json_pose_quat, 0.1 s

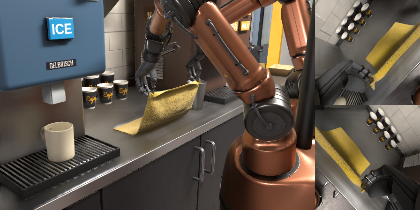R 445 -161 176, -34 0 -94, 94 0 -34, 0, tips 14 37 102, 19 49 105, 5 48 105, -10 43 102. L 447 121 177, -33 -1 -94, -94 -1 33, 0, tips 16 -40 101, 18 -51 106, 4 -46 104, -10 -43 102. Camera -223 900 446, 61 -74 -29, -77 -64 1
{"right": {"position": [0.445, -0.161, 0.176], "rotation": [0.122, -0.696, -0.698, 0.119], "gripper": 0.000, "thumb": [0.014, 0.037, 0.102], "index": [0.019, 0.049, 0.105], "middle": [0.005, 0.048, 0.105], "ring": [-0.010, 0.043, 0.102]}, "left": {"position": [0.447, 0.121, 0.177], "rotation": [0.121, 0.700, -0.695, -0.117], "gripper": 0.000, "thumb": [0.016, -0.040, 0.101], "index": [0.018, -0.051, 0.106], "middle": [0.004, -0.046, 0.104], "ring": [-0.010, -0.043, 0.102]}}

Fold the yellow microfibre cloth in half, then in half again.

{"right": {"position": [0.444, -0.162, 0.198], "rotation": [0.131, -0.694, -0.695, 0.134], "thumb": [0.019, 0.069, 0.080], "index": [0.016, 0.025, 0.093], "middle": [0.004, 0.036, 0.098], "ring": [-0.010, 0.042, 0.102]}, "left": {"position": [0.447, 0.119, 0.199], "rotation": [0.133, 0.697, -0.692, -0.129], "thumb": [0.019, -0.068, 0.080], "index": [0.016, -0.024, 0.093], "middle": [0.004, -0.035, 0.099]}}
